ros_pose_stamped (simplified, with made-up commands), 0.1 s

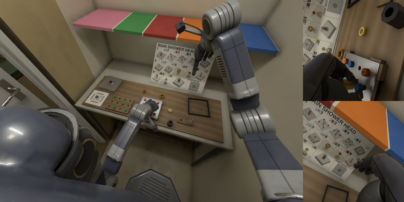R 592 17 372, 0 0 -100, 100 0 0, 96, tips 15 -12 123, 21 106 124, 4 106 125, -13 107 122, -28 104 102. L 469 197 51, 19 38 -91, -89 45 0, 3, tips 16 -34 125, 16 -60 125, 7 -45 63, -10 -43 56, -22 -41 51. Camera 103 30 689, 56 24 -80, 39 -92 0
right_pose: {position: {x: 0.5917, y: 0.0165, z: 0.3719}, orientation: {x: -0.707, y: -0.707, z: 0.001, w: 0.000}}
right_gripper: {position: 0.0960}
right_thumb: {thumb_x: 0.0149, thumb_y: -0.0119, thumb_z: 0.1231}
right_index: {index_x: 0.0211, index_y: 0.1056, index_z: 0.1242}
right_middle: {middle_x: 0.0039, middle_y: 0.1062, middle_z: 0.1253}
right_ring: {ring_x: -0.0126, ring_y: 0.1067, ring_z: 0.1216}
right_little: {little_x: -0.0282, little_y: 0.1043, little_z: 0.1022}
left_pose: {position: {x: 0.4688, y: 0.1973, z: 0.0505}, orientation: {x: -0.511, y: 0.832, z: 0.112, w: 0.186}}
left_gripper: {position: 0.0032}
left_thumb: {thumb_x: 0.0164, thumb_y: -0.0344, thumb_z: 0.1245}
left_index: {index_x: 0.0161, index_y: -0.0605, index_z: 0.1253}
left_middle: {middle_x: 0.0067, middle_y: -0.0448, middle_z: 0.0628}
left_ring: {ring_x: -0.0104, ring_y: -0.0433, ring_z: 0.0557}
left_little: {little_x: -0.0218, little_y: -0.0413, little_z: 0.0511}

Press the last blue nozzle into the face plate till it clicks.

right_pose: {position: {x: 0.5916, y: 0.0165, z: 0.3719}, orientation: {x: -0.707, y: -0.707, z: 0.001, w: 0.000}}
left_pose: {position: {x: 0.4688, y: 0.1974, z: 0.0483}, orientation: {x: -0.511, y: 0.832, z: 0.112, w: 0.185}}
left_gripper: {position: 0.0000}
left_thumb: {thumb_x: 0.0164, thumb_y: -0.0433, thumb_z: 0.1216}
left_index: {index_x: 0.0165, index_y: -0.0519, index_z: 0.1229}
left_middle: {middle_x: 0.0067, middle_y: -0.0448, middle_z: 0.0627}
left_ring: {ring_x: -0.0106, ring_y: -0.0437, ring_z: 0.0554}
left_little: {little_x: -0.0213, little_y: -0.0413, little_z: 0.0512}
